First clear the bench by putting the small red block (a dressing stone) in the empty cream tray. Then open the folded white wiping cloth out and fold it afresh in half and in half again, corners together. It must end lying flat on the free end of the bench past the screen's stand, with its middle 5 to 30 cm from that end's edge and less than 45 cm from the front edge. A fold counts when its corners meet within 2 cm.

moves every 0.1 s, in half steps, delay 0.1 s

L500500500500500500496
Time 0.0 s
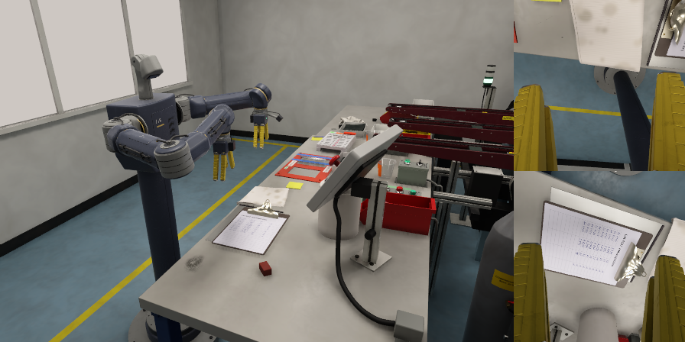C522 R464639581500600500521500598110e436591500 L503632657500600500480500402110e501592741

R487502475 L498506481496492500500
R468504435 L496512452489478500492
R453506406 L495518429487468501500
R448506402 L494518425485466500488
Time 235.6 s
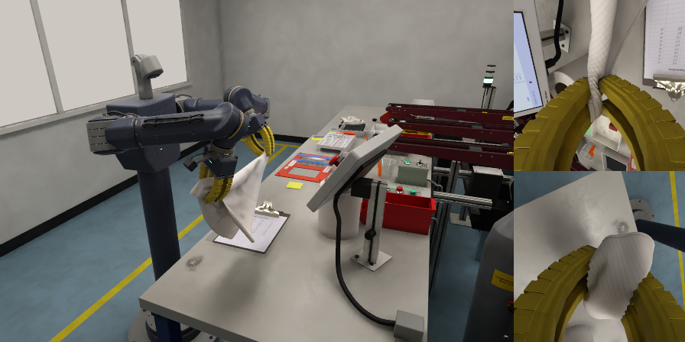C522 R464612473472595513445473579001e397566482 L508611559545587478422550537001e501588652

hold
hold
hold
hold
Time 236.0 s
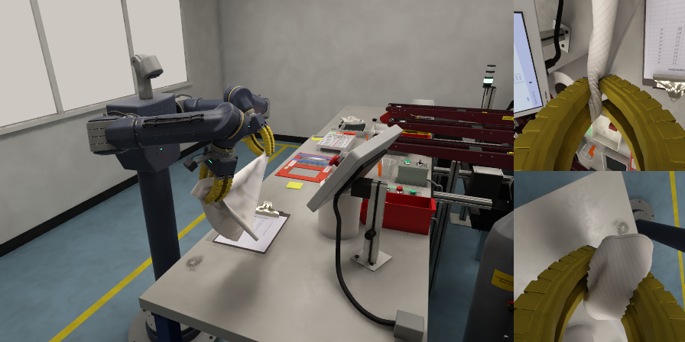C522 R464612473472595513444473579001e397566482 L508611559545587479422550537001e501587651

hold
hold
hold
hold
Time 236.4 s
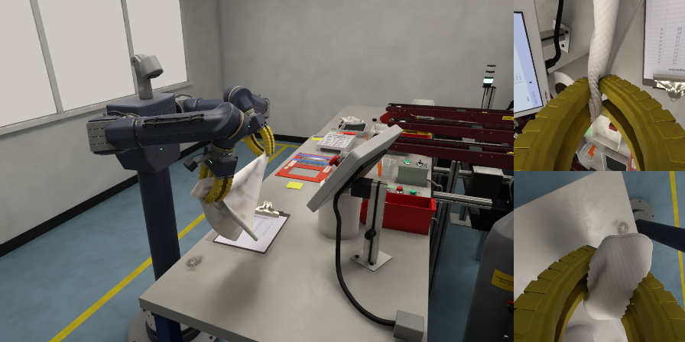C522 R464612473472595513444473579001e397566482 L508611559545587479422550537001e501587651

hold
hold
hold
hold
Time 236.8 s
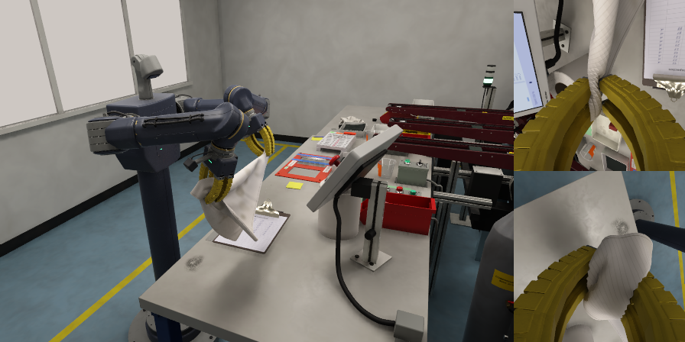C522 R464612473472595513444473579001e397566482 L508611559545587479422550537001e501587651

hold
hold
hold
hold
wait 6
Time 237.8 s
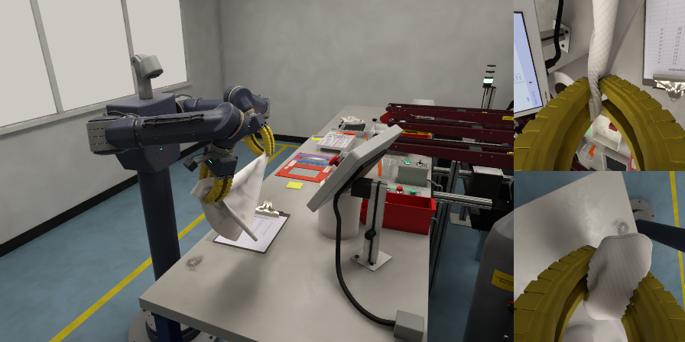C522 R464612473472595513444473579001e397566482 L508611559545587479422550537001e501587651

hold
hold
hold
hold
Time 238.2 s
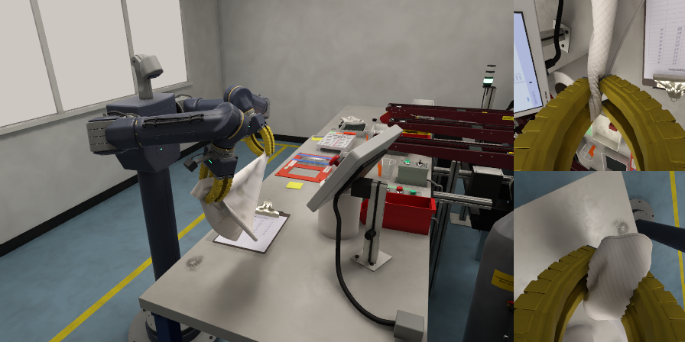C522 R464612473472595513444473579001e397566482 L508611559545587479422550537001e501587651

hold
hold
hold
hold
hold
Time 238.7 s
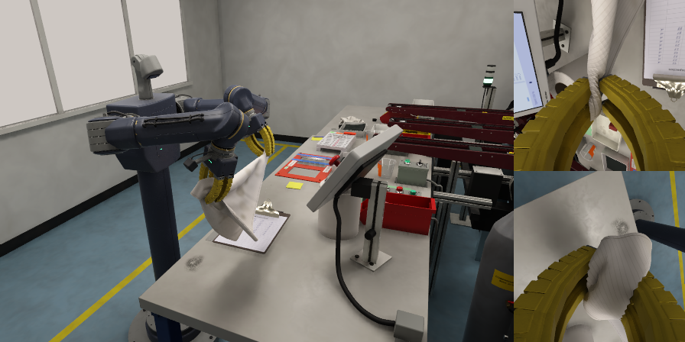C522 R464612473472595513444473579001e397566482 L508611559545587479422550537001e501587651

hold
hold
hold
hold
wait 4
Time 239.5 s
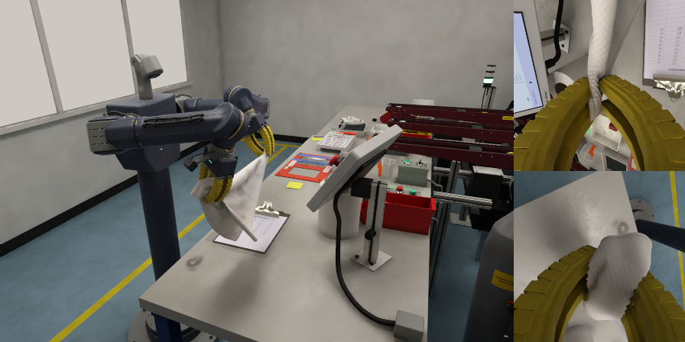C522 R464612473472595513444473579001e397566482 L508611559545587479422550537001e501588651

hold
hold
hold
hold
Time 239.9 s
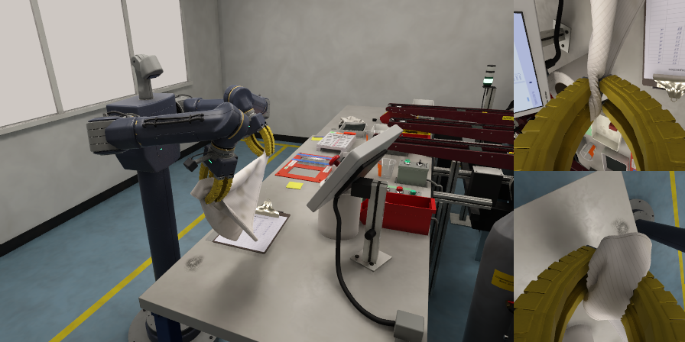C522 R464612473472595513444473579001e397566482 L508611559545587479422550537001e501587651

hold
hold
hold
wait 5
R505536498499500497500 L503536497502500501500
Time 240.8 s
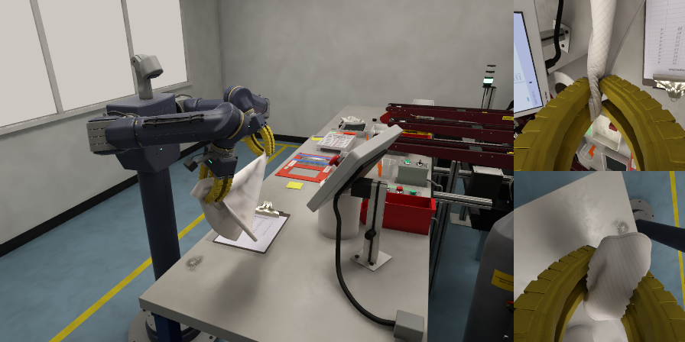C522 R464612473472595513444473579001e397566482 L508611559545587479422550537001e501587651

R509574495498498495500 L507574494503500503500
R510594492499496493500 L511594494502500505500e501576498
R511588494499496493500 L511590496502500505500e498578499
R511586496499498493500 L510588498502500505500e496574500
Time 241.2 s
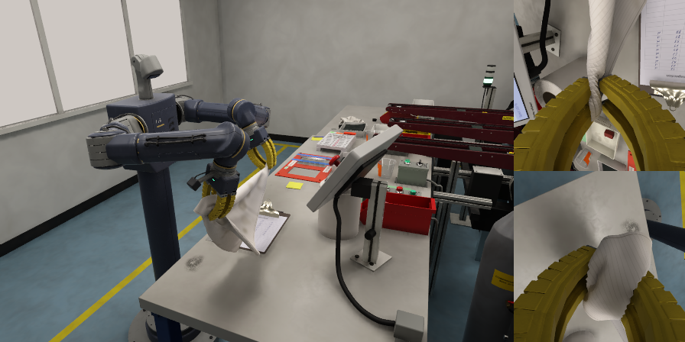C522 R466627472475596511442476578001e396575480 L510626558542588480420547538001e501597651

R511588494497498492500 L509590495502500505500e494570499
R508588497497496492500 L506588496502500505500e491566500
R503584499497496492500 L503584499503500503500e490562502
R492580503498496490500 L491578505501500503500
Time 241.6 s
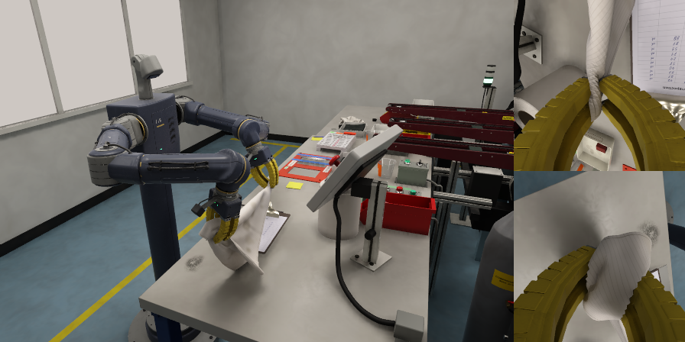C522 R468645471479597509439480577001e395587478 L512645558539590482418543539001e499612651

R481574507498496490500 L481572509
R472568514498496490500 L472566514
R469568515498496490500 L469564515
R467568514497496492500 L468562516
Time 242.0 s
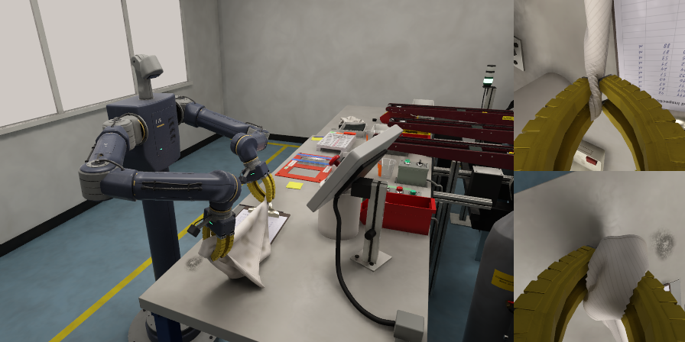C522 R464661473485599507436485575001e388597476 L507661560538591482418542539001e498623653

R467564516497496492500 L466562517e489548515
R466560517497496492500 L463558518501500503500e490546513
R461554518497496492500 L460550519503500503500
R456550520497496492500 L458544520503500503500
